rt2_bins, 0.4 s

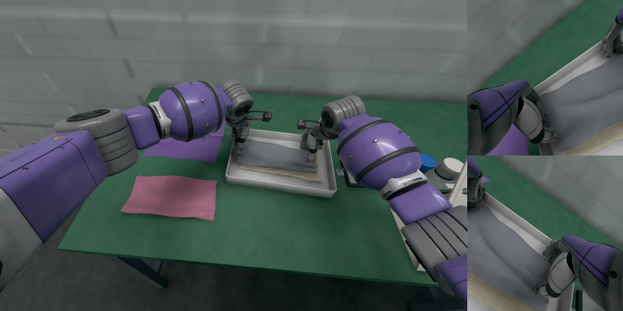R 611 -125 27, -21 -1 -98, 98 5 -21, 59, tips 15 18 124, 28 95 123, 4 90 125, -10 40 66. L 604 89 28, -25 -1 -97, -97 -5 25, 29, tips 15 -16 124, 20 -31 88, 4 -90 125, -10 -40 66. Base. Head 12 50. Camera 139 16 540, 63 13 -77, 21 -98 0

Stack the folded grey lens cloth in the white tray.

0 128 128 128 128 128 128 109 128 128 128 123 123 129 129 127 129 128 128 128 130 122 129 128 128 128 177 128 128 128 128 128 128 128 135 129 128 128 128 128 128 128 128 128
